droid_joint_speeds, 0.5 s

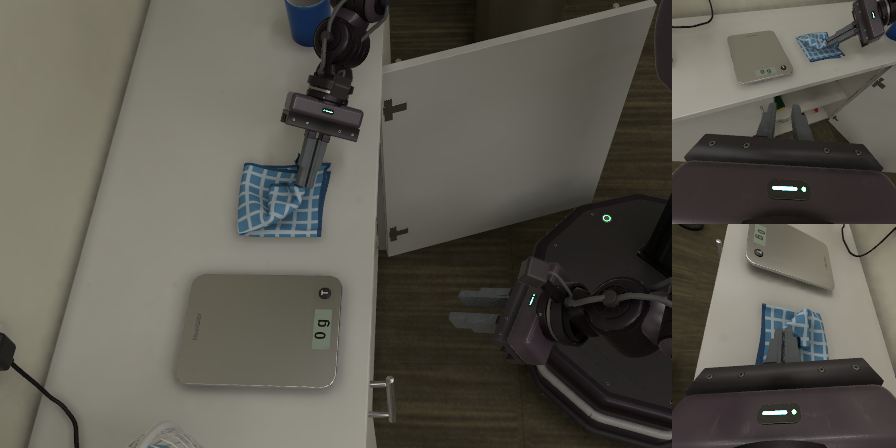R joints 63 95 -90 107 -13 7 -137, 523 -400 778, 71 33 -62, 67 -60 44, 2. L joints 82 40 -92 104 -29 -1 -99, 542 -60 857, 31 -76 -57, -93 -37 0, 21. Torso joints 585. Camera 898 213 1734, -31 -45 -84, -75 66 -8

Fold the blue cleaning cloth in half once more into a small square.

[-0.04, -0.03, -0.03, -0.02, 0.03, 0.00, 0.02, 1.00, 0.00, 0.00, 0.00, 0.00, 0.00, 0.00, 0.00, 0.80, 0.000]
